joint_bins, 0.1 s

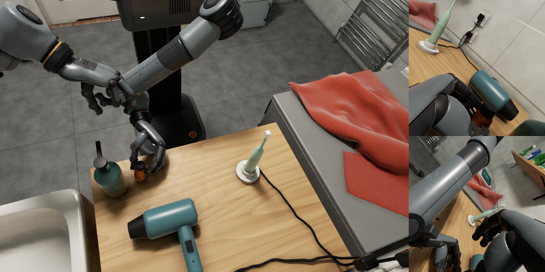R joints 106 108 -108 118 -41 44 104, 486 -215 215, 34 4 -94, 20 97 11, 51, tips 16 13 124, 27 80 124, 6 80 125, -13 40 67. L joints 99 -1 -106 76 -153 86 24, 577 -186 46, 78 -56 -29, -57 -82 3, 24, tips 18 -24 123, 25 -65 126, 6 -63 125, -13 -56 120. Torso joints 606. Camera 885 -158 699, -47 22 -85, 32 95 8

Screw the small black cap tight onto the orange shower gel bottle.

128 128 128 128 128 128 128 134 128 128 128 128 128 128 128 128 128 128 128 128 129 127 128 127 130 128 122 26 128 135 130 128 122 130 128 125 129 128 128 128 128
